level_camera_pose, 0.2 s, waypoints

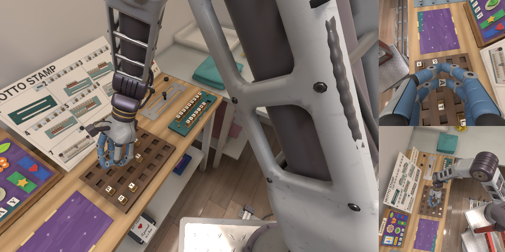R -228 477 240, -37 82 -44, -77 -1 64, 0, tips 18 -5 146, 18 5 146, -18 13 146, -18 -12 145. Base. Head 2 52. Camera 578, 0 79 61, 100 0 0
R443619310463582456423499564000t500500500i500500500m500500500r500500500 B500500500 E500500

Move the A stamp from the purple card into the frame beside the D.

R452619320464582456422500563000t500516491i500475486m500477489r500522488 E501500
